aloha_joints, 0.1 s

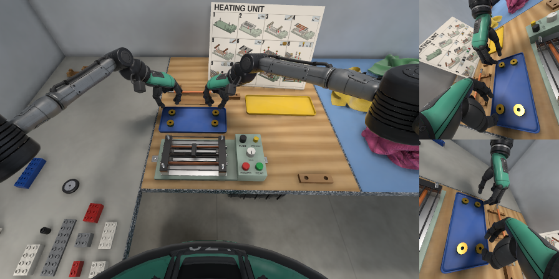R joints 79 21 -98 59 103 -38 -31, 599 -24 865, 0 0 -100, 51 86 0, 21, tips 16 31 123, 23 68 125, 6 68 124, -10 40 65, -21 39 59. L joints 61 30 -61 59 87 -57 -47, 606 146 868, 0 0 -100, -49 87 0, 36, tips 15 -21 124, 24 -72 125, 6 -72 126, -10 -40 66, -21 -40 59. Torso joints 318. Base. Head 0 52. Camera 99 0 1363, 57 0 -82, 0 -100 0
[1.059, 0.528, -1.068, 1.023, 1.524, -0.987, -0.829, 0.37, 0.015, -0.021, 0.124, 0.024, -0.072, 0.125, 0.006, -0.072, 0.126, -0.010, -0.040, 0.066, -0.021, -0.040, 0.059, 1.370, 0.366, -1.703, 1.029, 1.802, -0.661, -0.537, 0.22, 0.016, 0.031, 0.123, 0.023, 0.068, 0.125, 0.006, 0.068, 0.124, -0.010, 0.040, 0.065, -0.021, 0.039, 0.059, 0.318, 0.000, 0.000, 0.000, -0.001, 0.909]

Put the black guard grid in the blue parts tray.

[1.049, 0.658, -1.055, 1.208, 1.558, -1.047, -0.806, 0.38, 0.015, -0.021, 0.124, 0.024, -0.072, 0.125, 0.006, -0.072, 0.126, -0.010, -0.040, 0.066, -0.021, -0.039, 0.060, 1.447, 0.448, -1.751, 1.251, 1.726, -0.647, -0.440, 0.37, 0.015, 0.021, 0.125, 0.023, 0.072, 0.126, 0.006, 0.072, 0.126, -0.010, 0.040, 0.066, -0.021, 0.039, 0.060, 0.317, 0.000, 0.000, 0.000, -0.001, 0.908]
